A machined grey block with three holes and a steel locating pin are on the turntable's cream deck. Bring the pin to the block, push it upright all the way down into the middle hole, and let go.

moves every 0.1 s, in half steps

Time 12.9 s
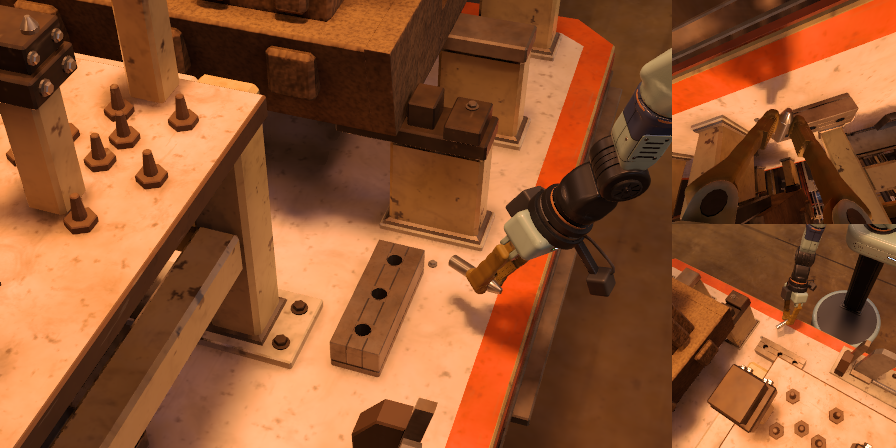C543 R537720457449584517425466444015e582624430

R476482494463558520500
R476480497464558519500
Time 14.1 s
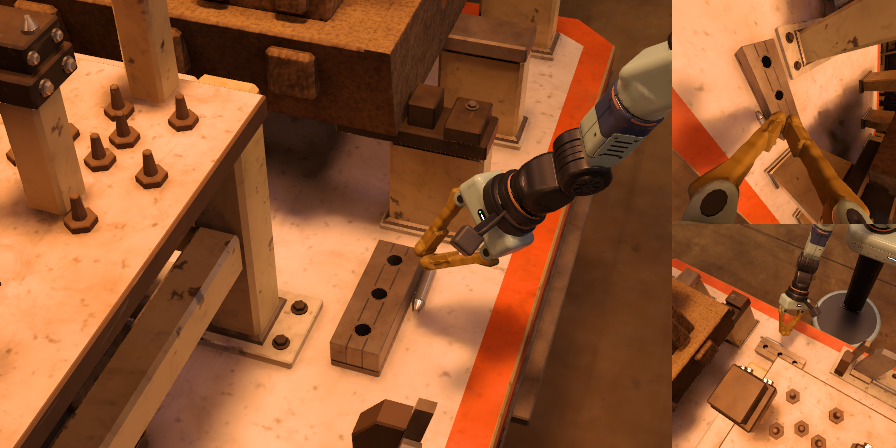C543 R520710457438575522466448578000e578623425

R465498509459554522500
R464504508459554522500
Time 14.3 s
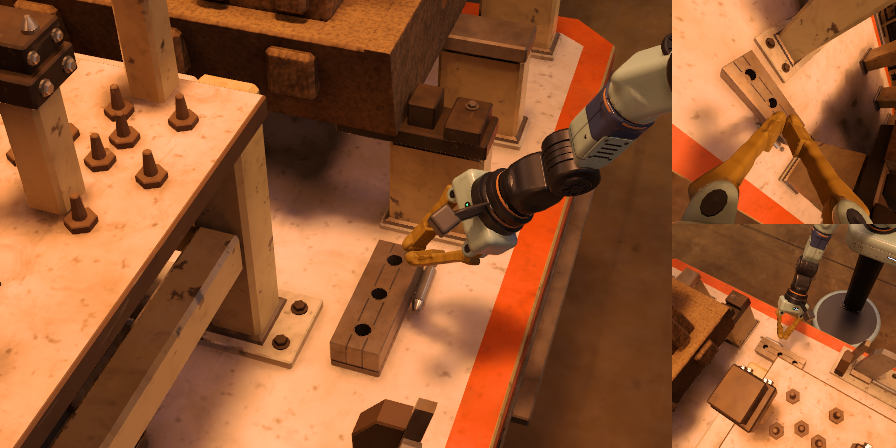C543 R516709457437574523486459590000e577625424

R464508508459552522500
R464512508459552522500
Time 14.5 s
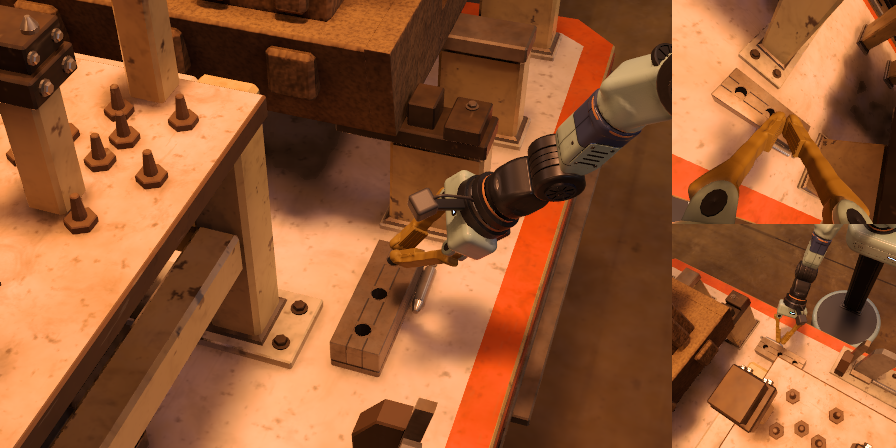C543 R513710458436573524502469595000e575628424

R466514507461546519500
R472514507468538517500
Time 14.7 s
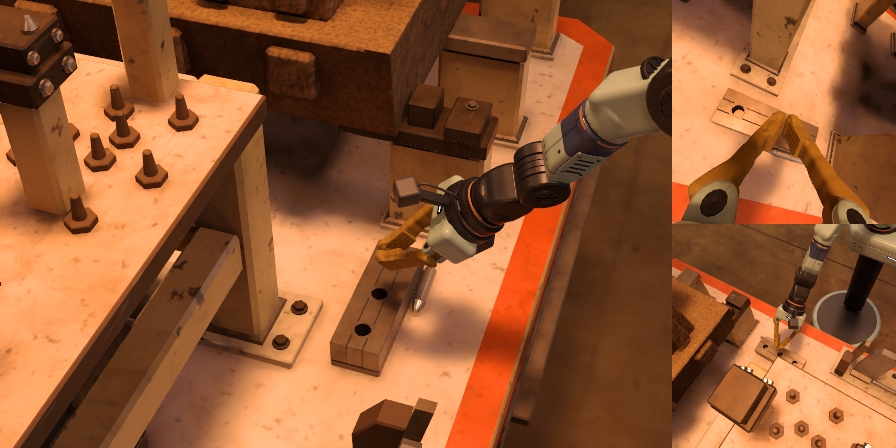C543 R508712459435571526525488596000e573631424

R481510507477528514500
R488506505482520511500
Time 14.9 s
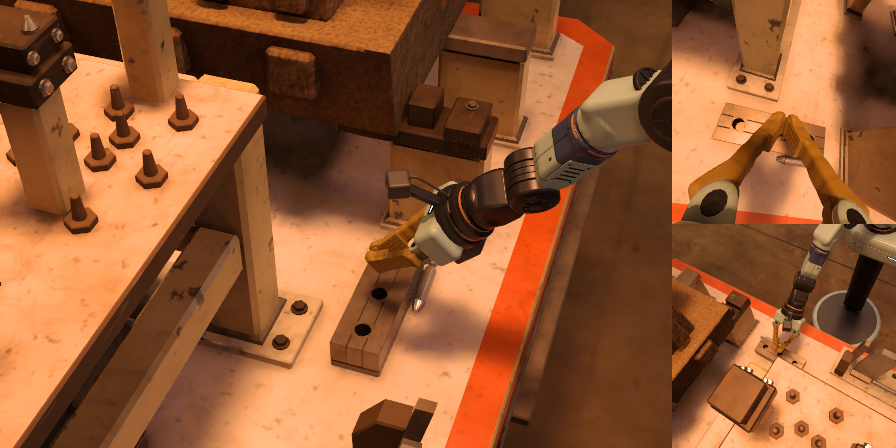C543 R506713460434570526536499593000e572634424

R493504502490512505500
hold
